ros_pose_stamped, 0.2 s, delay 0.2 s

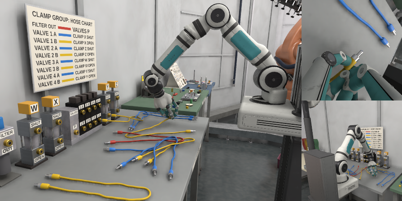R 516 2 44, -28 -45 -85, -95 27 17, 14, tips 0 -14 144, -20 7 93, 12 16 146, -5 9 149, 12 4 124. Base. Camera 123 1132 393, 40 -89 -22, -91 -42 1
pose: {position: {x: 0.5161, y: 0.0018, z: 0.0437}, orientation: {x: 0.597, y: -0.754, z: 0.095, w: 0.259}}
gripper: {position: 0.0141}
thumb: {thumb_x: 0.0000, thumb_y: -0.0145, thumb_z: 0.1440}
index: {index_x: -0.0200, index_y: 0.0068, index_z: 0.0930}
middle: {middle_x: 0.0118, middle_y: 0.0163, middle_z: 0.1464}
ring: {ring_x: -0.0047, ring_y: 0.0094, ring_z: 0.1488}
little: {little_x: 0.0123, little_y: 0.0039, little_z: 0.1243}
base: {forward: 0.0000, left: 0.0000, turn_left: 0.000}

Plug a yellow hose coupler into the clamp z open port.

pose: {position: {x: 0.5383, y: -0.0001, z: 0.0613}, orientation: {x: 0.643, y: -0.718, z: 0.108, w: 0.245}}
gripper: {position: 0.0000}
thumb: {thumb_x: 0.0000, thumb_y: -0.0075, thumb_z: 0.1399}
index: {index_x: -0.0200, index_y: 0.0067, index_z: 0.0939}
middle: {middle_x: 0.0117, middle_y: 0.0161, middle_z: 0.1462}
ring: {ring_x: 0.0011, ring_y: -0.0049, ring_z: 0.1402}
little: {little_x: 0.0127, little_y: 0.0036, little_z: 0.1240}
base: {forward: -0.0002, left: -0.0001, turn_left: 0.000}
